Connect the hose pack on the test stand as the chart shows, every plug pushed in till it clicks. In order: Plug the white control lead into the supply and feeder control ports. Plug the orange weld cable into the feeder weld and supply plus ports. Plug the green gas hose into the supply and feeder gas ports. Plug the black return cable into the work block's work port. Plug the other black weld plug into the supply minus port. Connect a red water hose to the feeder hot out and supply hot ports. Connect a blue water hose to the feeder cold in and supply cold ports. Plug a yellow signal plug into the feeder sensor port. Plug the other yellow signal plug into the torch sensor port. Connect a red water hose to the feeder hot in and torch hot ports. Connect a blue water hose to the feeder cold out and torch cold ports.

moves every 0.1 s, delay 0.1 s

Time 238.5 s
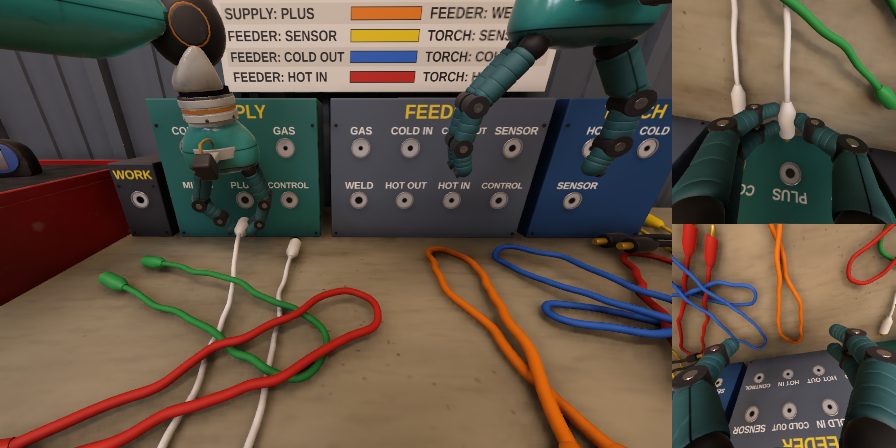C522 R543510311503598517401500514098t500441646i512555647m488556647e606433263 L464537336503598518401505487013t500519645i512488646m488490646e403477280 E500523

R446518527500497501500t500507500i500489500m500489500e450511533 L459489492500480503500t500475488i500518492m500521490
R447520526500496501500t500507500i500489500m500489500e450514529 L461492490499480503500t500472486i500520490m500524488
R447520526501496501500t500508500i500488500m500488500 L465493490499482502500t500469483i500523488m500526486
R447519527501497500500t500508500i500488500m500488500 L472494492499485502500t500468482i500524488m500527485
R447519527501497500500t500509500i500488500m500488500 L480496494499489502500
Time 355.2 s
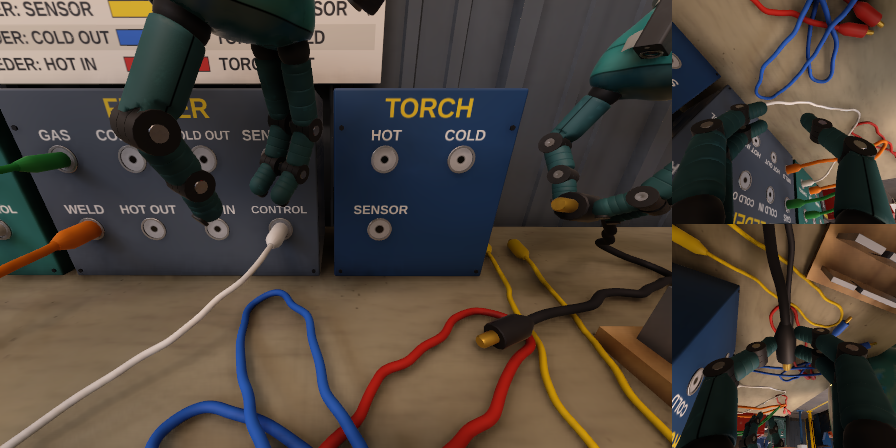C522 R558515302470595492536504407017t500485645i512519646m488519645e625453252 L487514290483598509453500412036t500527645i512474647m488474647e423448285 E500523

R521489503497504501500 L566523498500461498500
R511493502498502501500 L566522498500462498500
L565521498500463498500
R500500500 L558522498500469498500
L549523498501476499500
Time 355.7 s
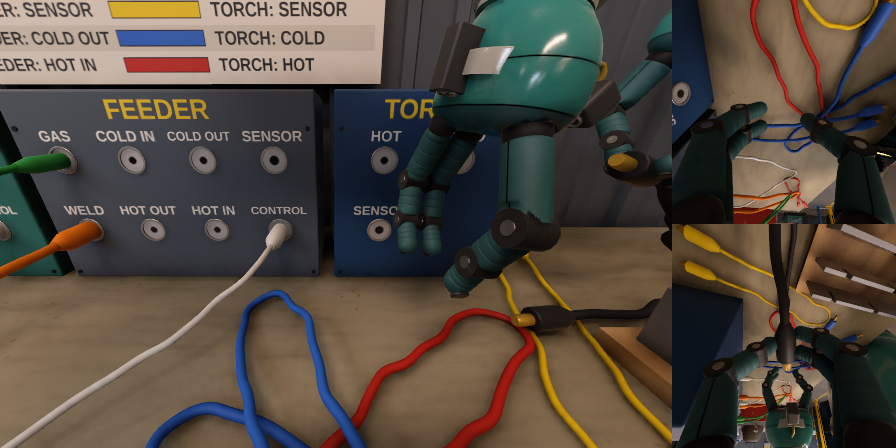C522 R568508303466594490531500405017t500485645i512519646m488519645e627452247 L523525289482598496523500403036t500527645i512474647m488474647e459457286 E500523

L536521499501485499500
L524517500501493499500
L513511501500498499500
Ri500472487m500481492 L504505500
Rt500513493i500486494m500488496
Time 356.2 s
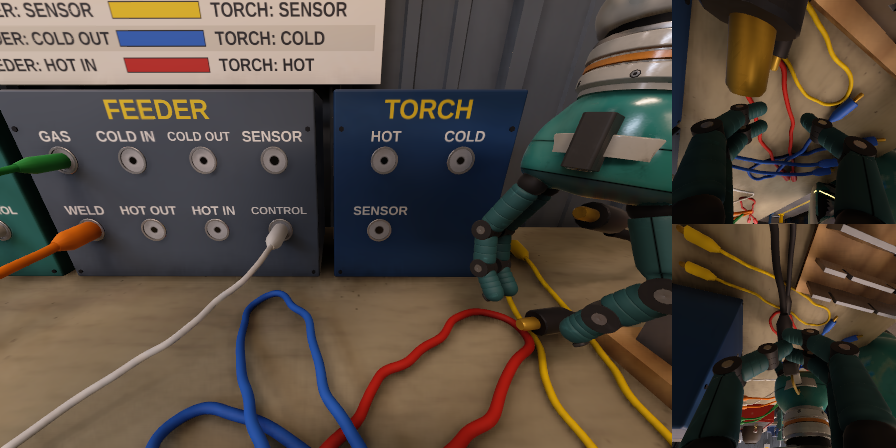C522 R568508304467594490531500405000t500503636i512504641m488506640e627452247 L540535288485599493546500411036t500527645i512474647m488474647e476465281 E500523

Rt500485510i500509506m500510507 L500499500500500500500
Rt500488510i500506506m500506506
Rt500491507i500503504m500504504
Rt500499503i500498502m500498502
R500500500i500496500m500496500 L500500500
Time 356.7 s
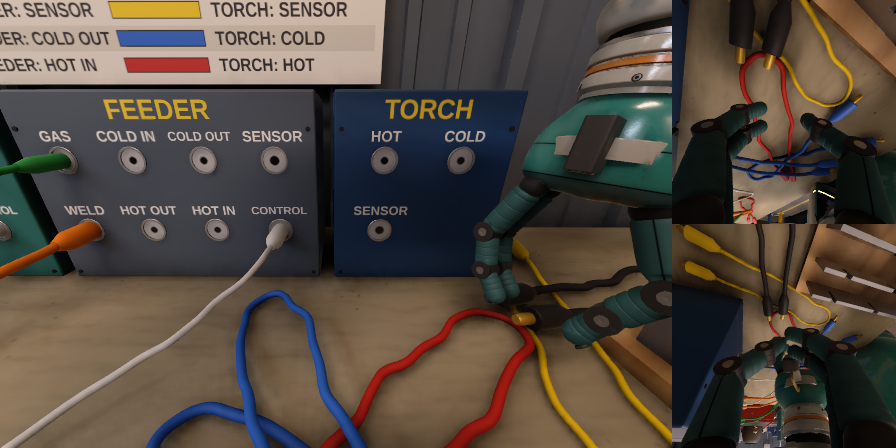C522 R568508304467594490531500405000t500493645i512509646m488511646e627452247 L541535288485599492546500411036t500527645i512474647m488474647e477465281 E500523

R504498501500500499500i500496500m500495500 L500498502500502500500t500495500i500505500m500506500
R512495503501501498500m500494500 L499494507500506500500
R519493505501502496500t500513494i500490496m500490496 L497491512500509500500i500505500
R523491505501502495500t500524485i500480489m500482490 L496489515500511500500t500495500i500505500m500506500
R525490505502502494500t500519488i500484491m500486492 L496488517500512500500t500495500i500505500m500506500
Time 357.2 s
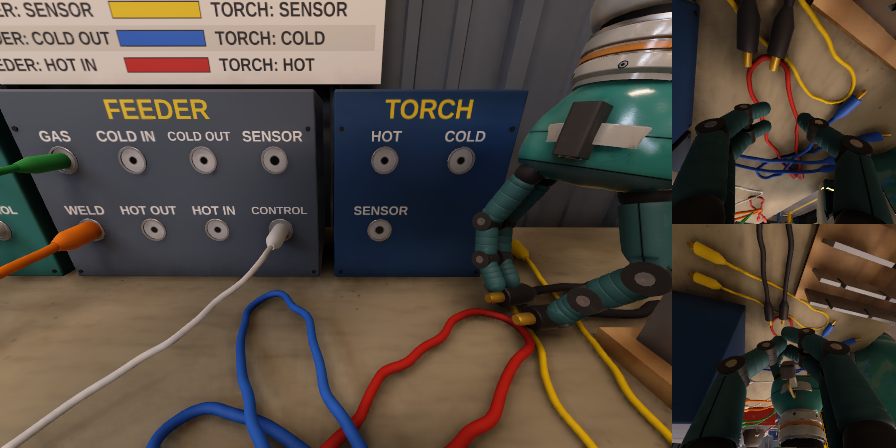C522 R572507305470595491529500404000t500496645i512505647m488505647e628451246 L540532291484599493540500408027t500523645i512478646m488479647e476464281 E500523

R526490506502502494500t500514492i500488494m500490495 L497487517500512501500i500505500m500506500
R524492506501502495500t500511493i500490495m500492496 L497488515500511501500t500495500i500505500m500506500
R520493505501502496500t500505497i500494498m500496499 L498490513500510500500t500495500i500505500m500506500
R514495503501501496500t500499500i500499500m500501501 L498493509500507500500i500505500m500506500
Rt500498500i500501500m500502501 L499497504t500495500i500505500m500506499
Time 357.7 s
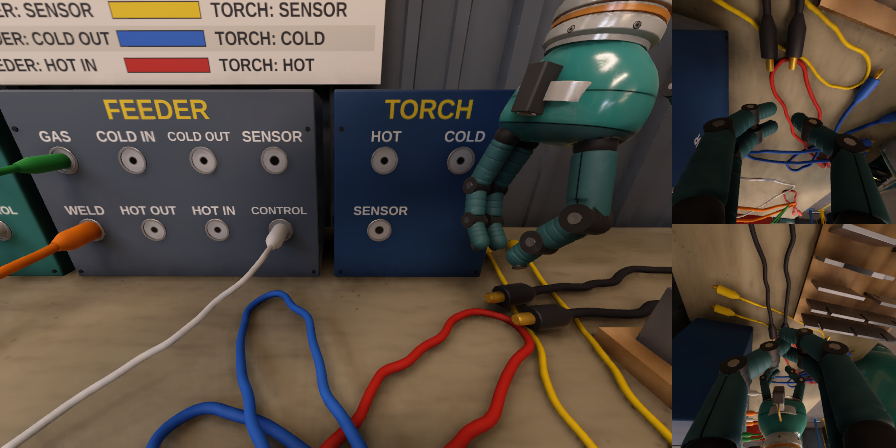C522 R585502308478597494526500403000t500498644i512503646m488503645e629449244 L538526299483598497519500402013t500516645i512485647m488487647e477461280 E500523

Rm500502500 Lt500495500i500505500m500506499
R500500500 L500500500i500505500m500506500
Lt500495500i500505500
Lt500495500i500505500 B500498500
Lt500499500i500501500 B500492500
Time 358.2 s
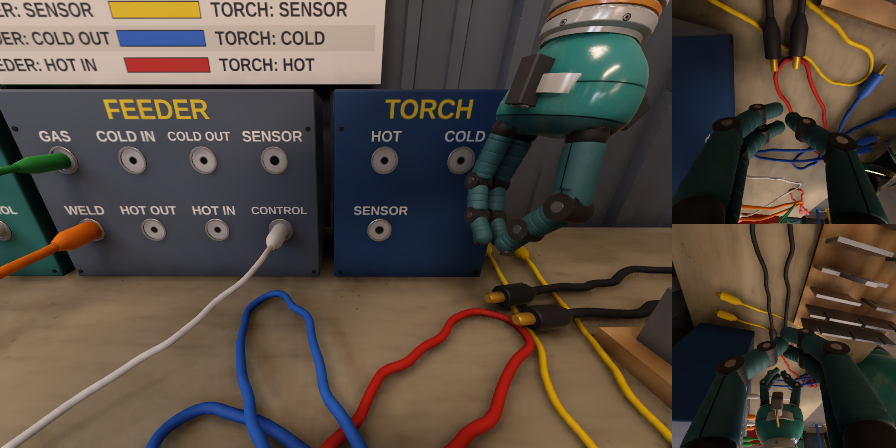C522 R587501308480598495525500403000t500496644i512504646m488505646e629449243 L538525300483598497517500401000t500509645i512492647m488495647e477461280 E500523

Lt500492496i500507497m500507497 B500484500
Rm500499500 Lt500481489i500516492m500516491 B500476500
Lt500472481i500523487m500523486 B500471500
Lt500478486i500517490m500518489 B500470500
Lt500485491i500511494m500513493 B500471500
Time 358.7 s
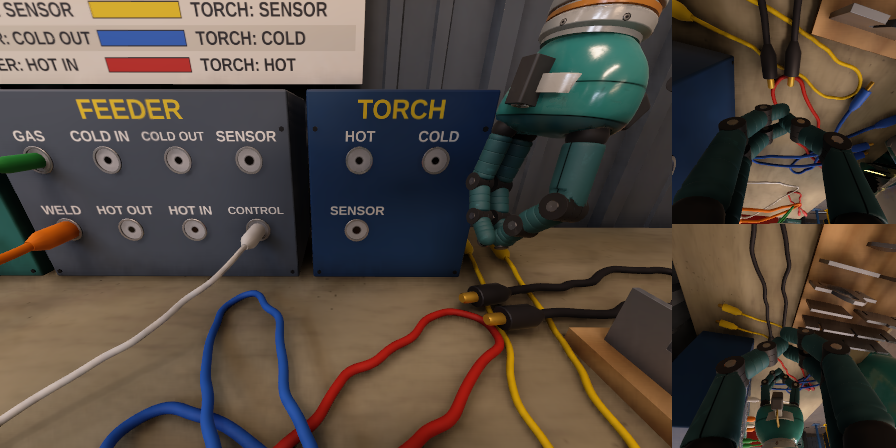C522 R587501308480598495525500403000t500496644i512504646m488505646e629449243 L538525300483598497517500401000t500502643i512498645m488499645e477461280 E500523

Lt500494496i500505497m500506497 B500475500
Lt500500499i500501500m500501500 B500481500
Lt500505501i500497501m500497501 B500490500
Li500497501
Li500497501
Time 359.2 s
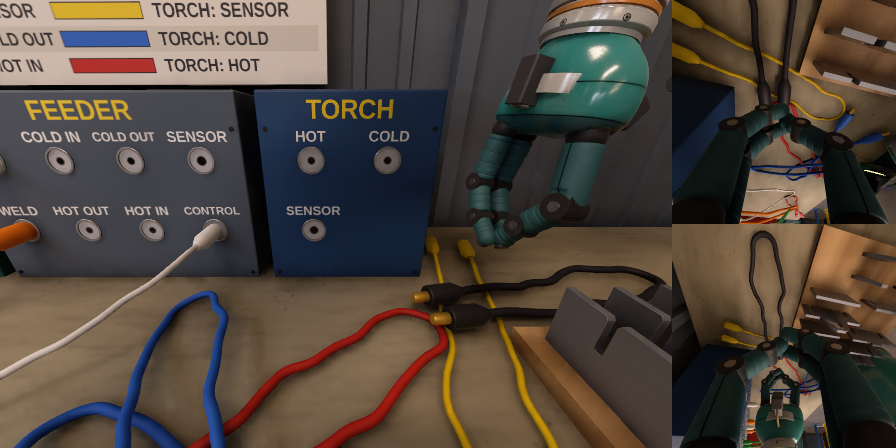C522 R587502308480598495525500403000t500496644i512504646m488505646e628449243 L538525300482598497517500401000t500504643i512497645m488498645e476461280 E500523

Lt500502501
hold
hold
hold
Li500501500
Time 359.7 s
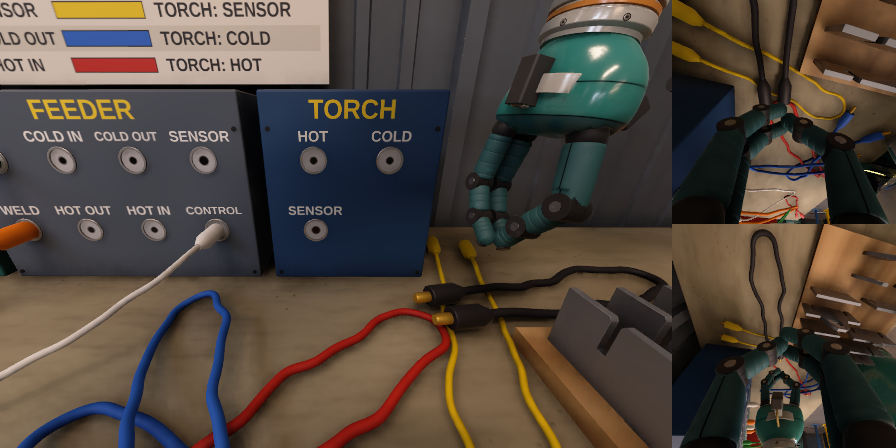C522 R587501308480598495525500403000t500496644i512504646m488505646e628449243 L538525300483598497517500401000t500505643i512495646m488498646e477461280 E500523

hold
hold
Ri500499500 L500506500
L500512500t500506501i500496500m500494501
L501518500t500515502i500486501m500484502
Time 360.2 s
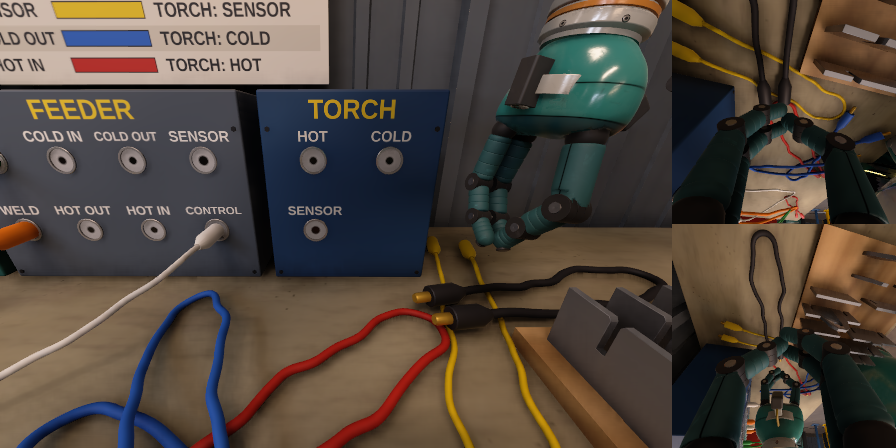C522 R587501308480598495525500403000t500496644i512504646m488505646e629449243 L538526300483598497517500401000t500506643i512495646m488497646e477461280 E500523

L501520500t500522502i500479501m500478501
L500518500t500518501i500481501m500480501
L500514500i500488500
Lt500504500i500495500m500494500
L500502500t500501500
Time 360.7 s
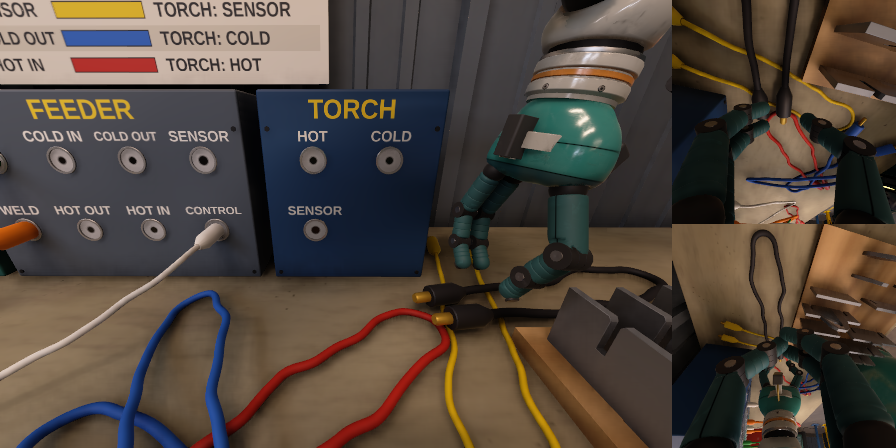C522 R587501308480598495525500403000t500496644i512504646m488505646e629449243 L538535300483598497517500401036t500528645i512475647m488474647e478467280 E500523

L500500500m500500499
Lt500499500m500501499
L500502499t500496500i500504500m500505500
L499509498498500500500t500495500m500505500
L497517497497501499500t500498500i500501500m500501500
L496522497t500493498i500506498m500505498
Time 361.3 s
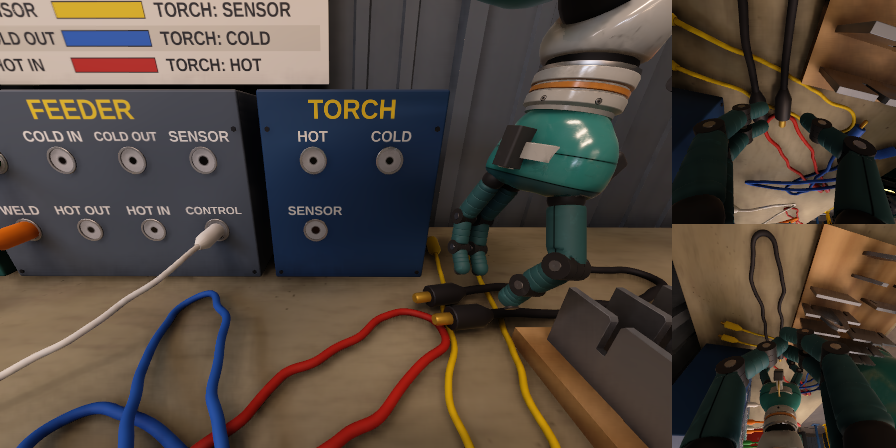C522 R587501308480598495525500403000t500496644i512504646m488505646e629449243 L538537300483598496517499401033t500526645i512476647m488476647e478468280 E500523

L496523497498500500500t500498500i500501500m500501500
L497521498t500495499i500505499m500505499
L498518499t500492498i500507499m500507499
L498511500t500502501i500499501m500499501
Li500497501m500496501
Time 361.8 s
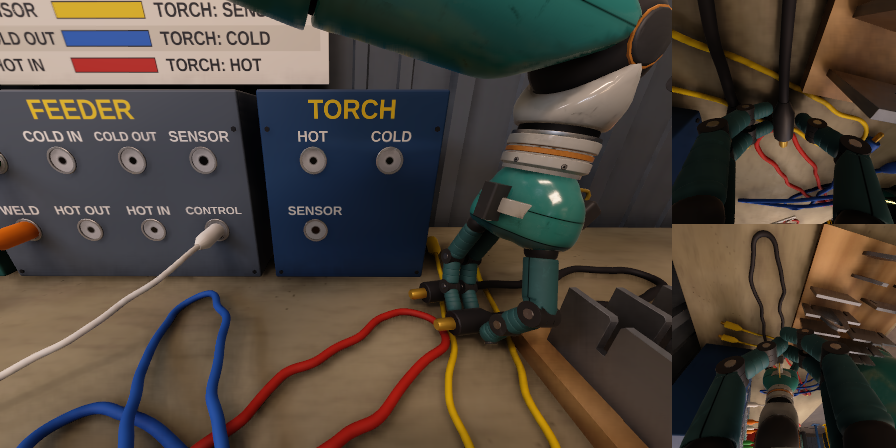C522 R587501308480598495525500403000t500496644i512504646m488505646e629449243 L537548298483598493516496401022t500520644i512481646m488481646e477475280 E500523

Lt500498500i500501500m500501500
Lt500482493i500512496m500513495
Lt500470486i500521492m500523491
L500501500t500470484i500524490m500524490
Lm500525489
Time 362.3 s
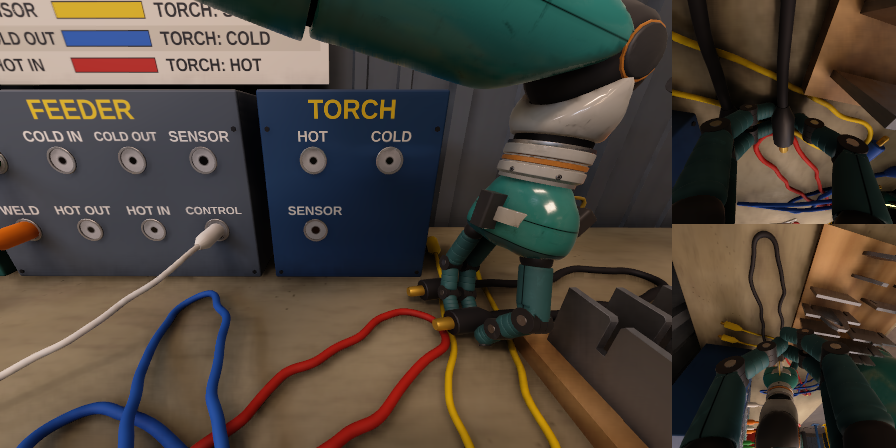C522 R587501308480598495525500403000t500496644i512504646m488505646e629449243 L536549298483598493516496401016t500517644i512484645m488483645e476476281 E500523

Li500524489
Li500524490
hold
hold
Lt500485494i500512496m500513496
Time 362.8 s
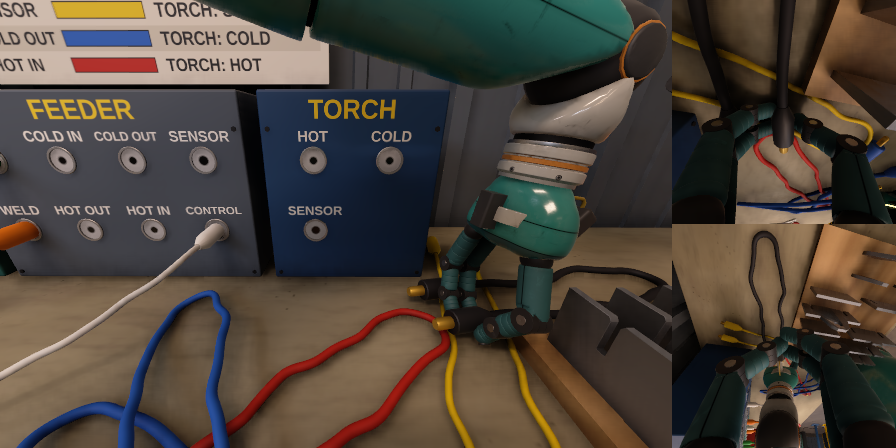C522 R587501308480598495525500403000t500496644i512504646m488505646e629449243 L536549298483598493516496401015t500516644i512485645m488483645e476476281 E500523

Lt500499500i500501500m500501500
Lt500501500i500499500m500499500
Lt500502500i500497500m500497500
Lt500502499i500496500m500497500
hold
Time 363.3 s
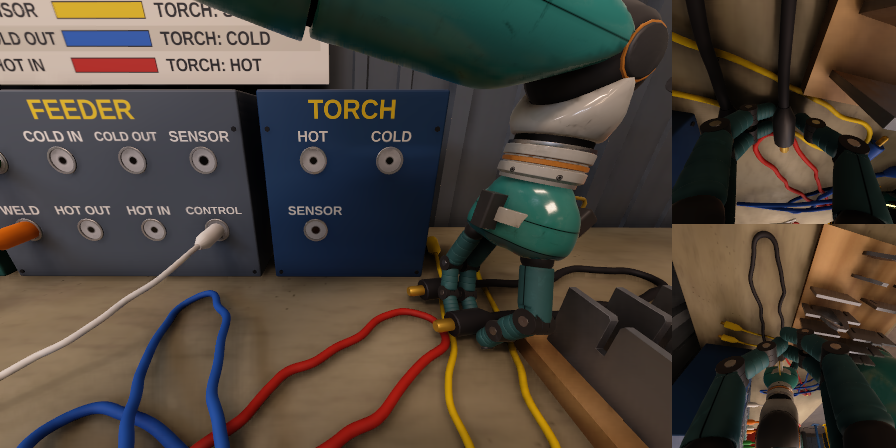C522 R587501308480598495525500403000t500496644i512504646m488505646e629449243 L536549298483598493516496401020t500520645i512483645m488481646e476476281 E500523

Lm500497500
Li500497501
L499499500i500496501
L497496500m500498500e496493503
L496496500t500499502i500501502m500502501e495493503
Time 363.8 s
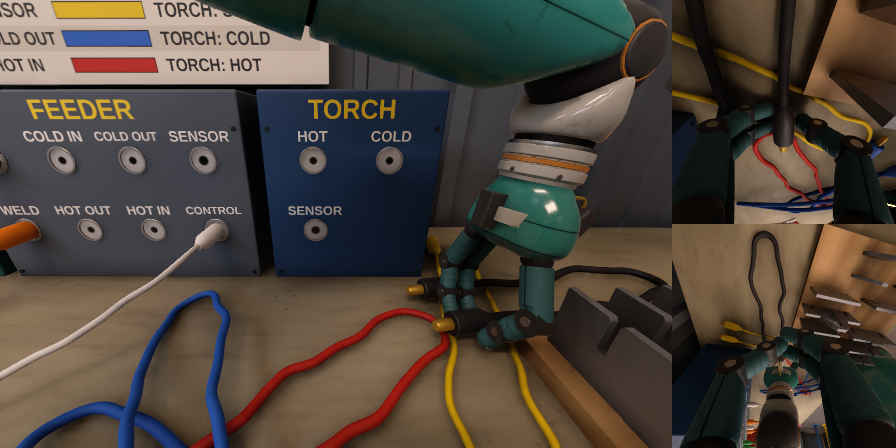C522 R587501308480598495525500403000t500496644i512504646m488505646e629449243 L536549298483598493516496401024t500521644i512480645m488479646e476475281 E500523

Li500502502
Lt500498501i500503501m500503501
L500500500500500500500t500501500i500505500m500504500
Lt500499500i500502500m500501500
Lt500486495i500510496m500509497
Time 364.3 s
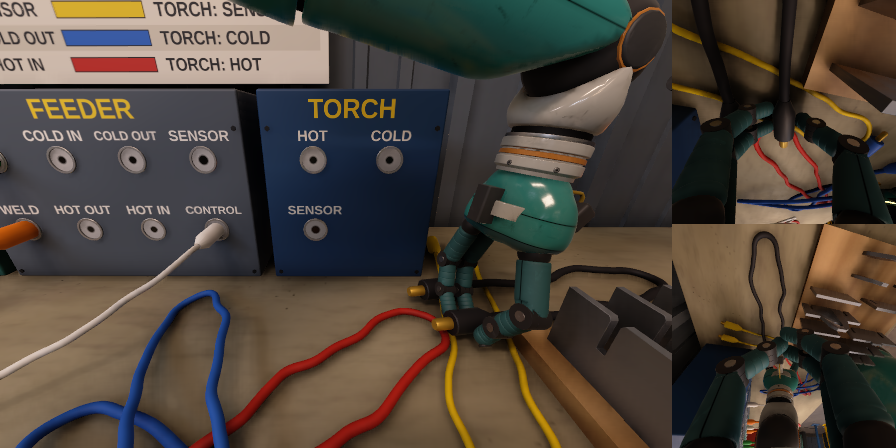C522 R587501308480598495525500403000t500496644i512504646m488505646e629449243 L535548298483598493516496401023t500521646i512481647m488481647e475474281 E500523

Lt500473488i500518492m500518493
Lt500466481i500526488m500525488
hold
Li500527488m500526488
Lt500470483
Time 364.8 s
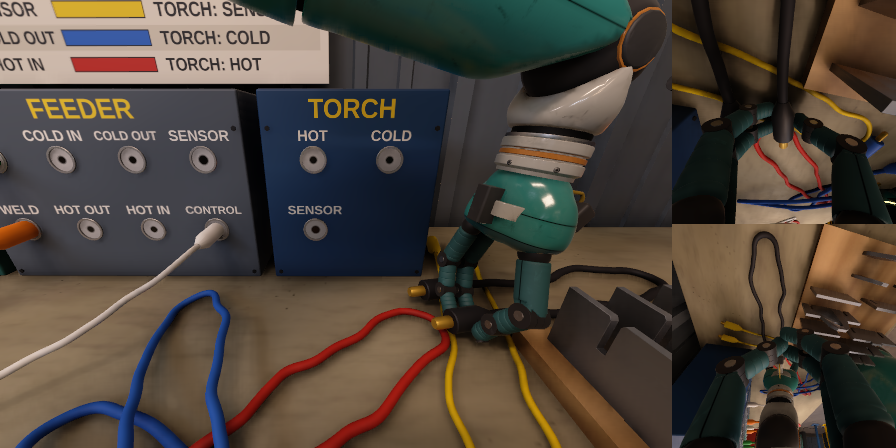C522 R587501308480598495525500403000t500496644i512504646m488505646e629449243 L535548298483598493516496401017t500517644i512482646m488482646e475474281 E500523

hold
hold
Rt500498500i500502500m500502500 L509497501
Rt500486502i500514502m500512502 L517494502
Rt500473502i500522501m500521501 L520487497
R500500500t500472501i500527501m500525501 L518480491
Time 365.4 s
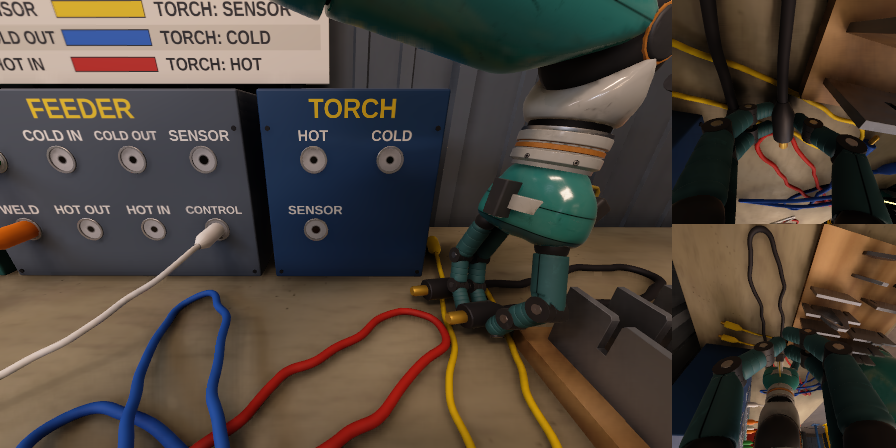C522 R587501308480598495525500403004t500489645i512510647m488510647e629449243 L540546298483598493516496401017t500517644i512482646m488482646e479474279 E500523

L510474485
R498501500i500512499 L499472483
R490504500 L481478485
R479508499500501500500 L465486489501499500500e460484518
R465513499500502499500t500501501i500500499 L455493493e453487518
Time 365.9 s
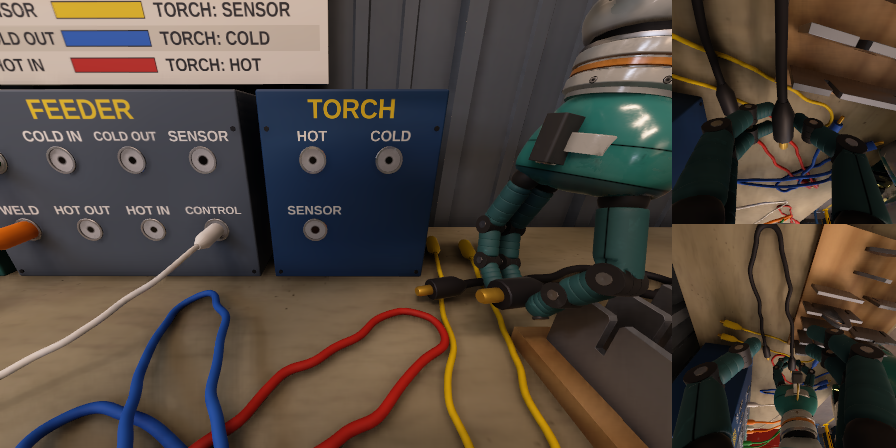C522 R584502308480598495525500403050t500465645i512533647m488532647e628449244 L538534291483598494517497401017t500517644i512482646m488482646e477467281 E500523

R453516498500503499500t500501500i500499500 L452495495500499501500e452490515
R443522498500503499500 L450499495500499501500e452494512
R439524498501503499500 L451498496501499501500
R439529498501503499500 L453497496501499501500
R443536497500503499500 L456498496500499501500
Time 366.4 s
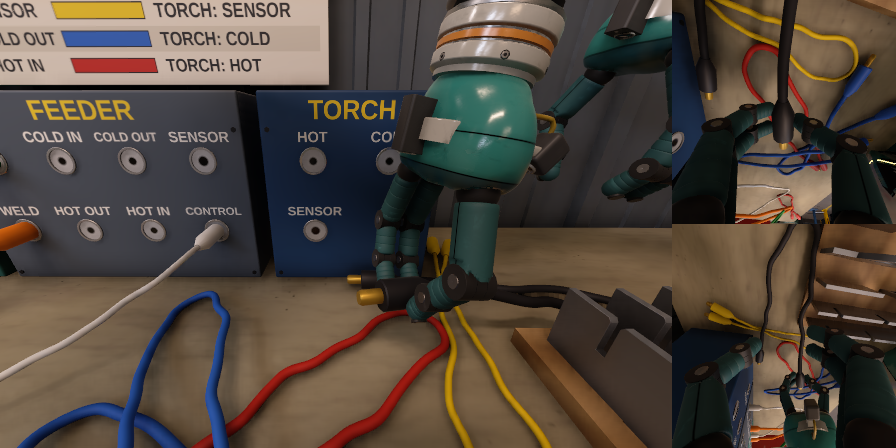C522 R556513307482598497520500402049t500466645i512533646m488532647e621453256 L512532288483598496518499402017t500517644i512482646m488482646e451461288 E500523

R454540498500503500500e476516529 L465498497500499501500
R467540499 L475499498
R479532499i500501500 L487499499
R487522499
R493512500
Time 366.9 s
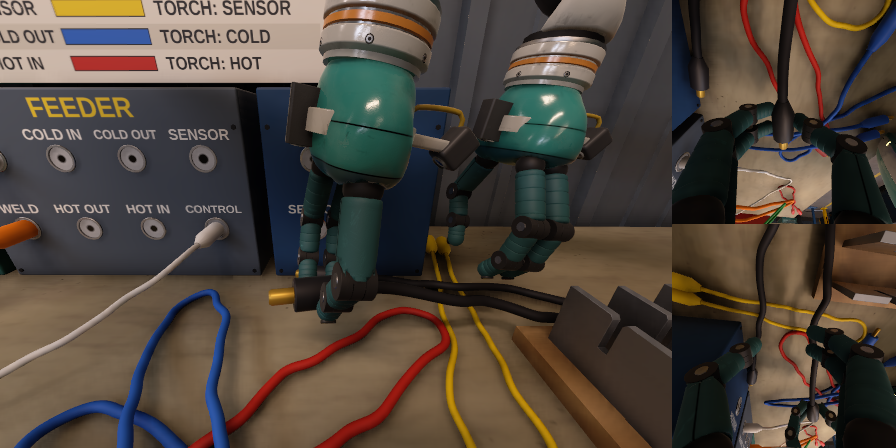C522 R537532306483598497517500401049t500466645i512533647m488532647e610461270 L498531287482598496519500402017t500517644i512482646m488482646e435460289 E500523

hold
hold
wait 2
R504504507501504497500t500504500i500496500m500495499
R508509514501509494500t500510500i500490500m500494499
R510513518500511493500t500505500i500494500
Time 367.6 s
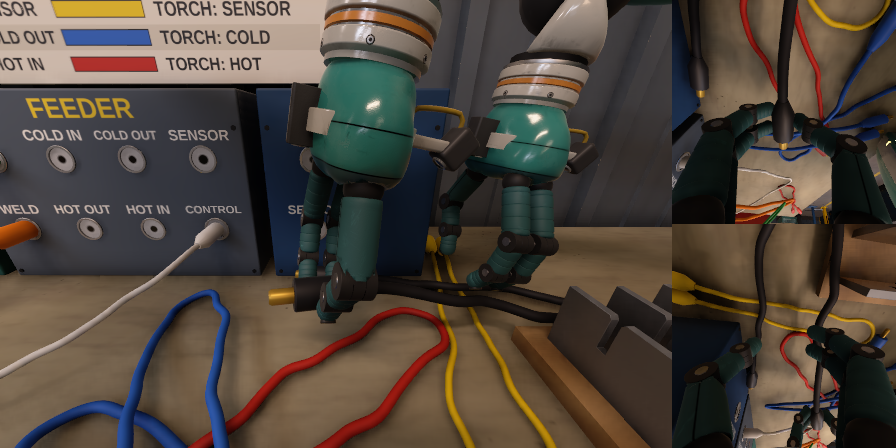C522 R536535308484599498515500401048t500467645i512533646m488532647e608463272 L498531287481598496519500402017t500517644i512482646m488482646e435460289 E500523

R510516518500511493500t500505500i500495500m500495500 Lt500471484i500527487m500527487
R506517512501507495500t500503500i500496500m500496500
R504517506501504497500t500502500i500498500m500499500
R501516502t500508498i500494499m500496499
R500514501t500502500i500498500m500498500
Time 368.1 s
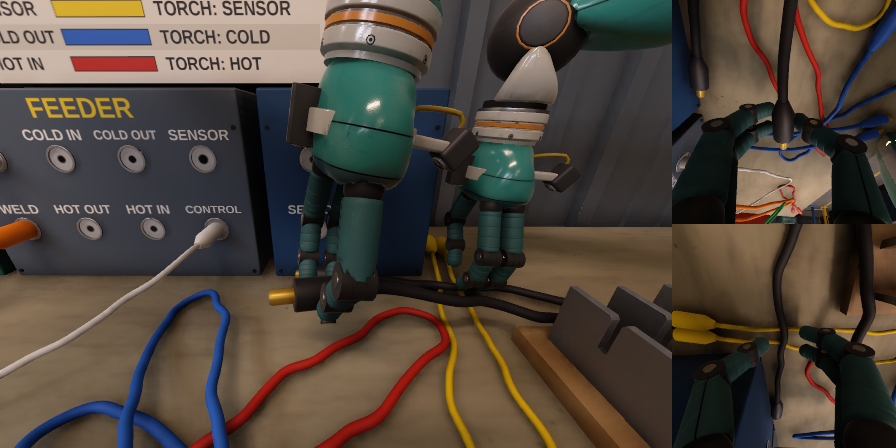C522 R541543315494600500499500400032t500475645i512524646m488525646e604466275 L498531287481598496519500402017t500517644i512482646m488482646e435460289 E500523

R500508499t500507498i500494499m500494499
R500503499t500497501i500501501m500500501
hold
Rt500501502i500497501m500498501
Rt500503501i500495500m500495500
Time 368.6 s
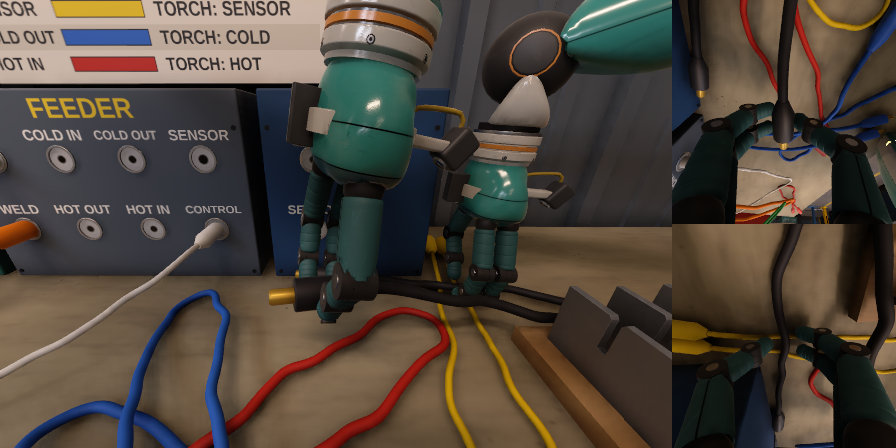C522 R541547315494600500499500400026t500478645i512521647m488522646e604468275 L498531287481598496519500402017t500517644i512482646m488482646e435460289 E500523

Rt500504500i500494500
Rt500506500i500494500m500495500
Rt500506500i500494500m500495500
Rt500505500i500494500m500495500
Rt500506500i500494500m500495500
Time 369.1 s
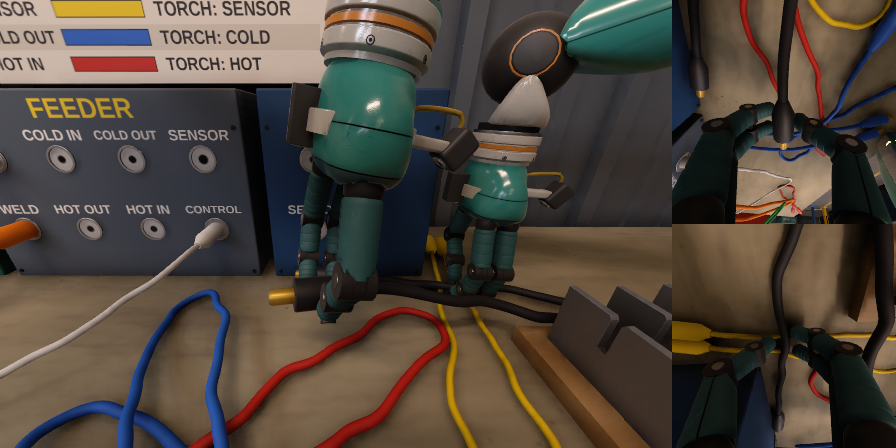C522 R541547315494600500499500400015t500483646i512514647m488516647e604468275 L498531287481598496519500402017t500517644i512482646m488482646e435460289 E500523

Rt500506500i500494500m500495500
Rt500506499i500494499m500495500
Rt500507499i500493499m500495500
Rt500503499i500493499m500495500
Ri500492499m500494500
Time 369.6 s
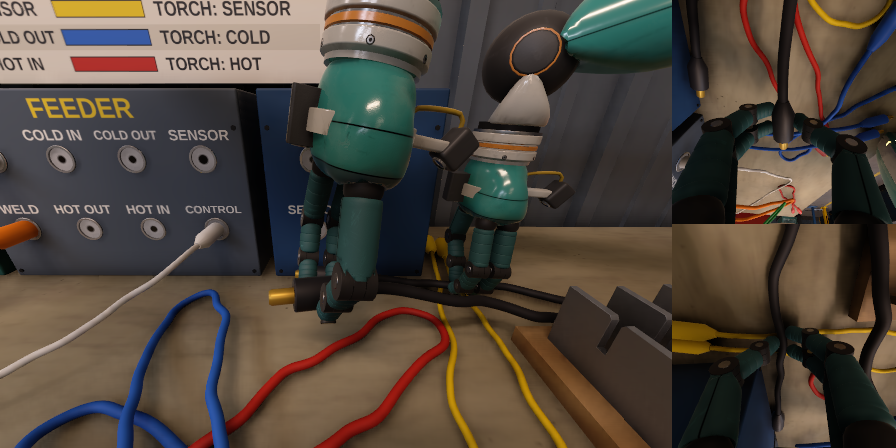C522 R541547315494600501499500400006t500487647i512509648m488510647e604468275 L498531287481598496519500402017t500517644i512482646m488482646e435460289 E500523

Ri500497498m500493499
Rm500493499 L500500500
Rt500508497i500494497m500495498
Rt500514494i500489496m500491496
Rt500520491i500484494m500487493
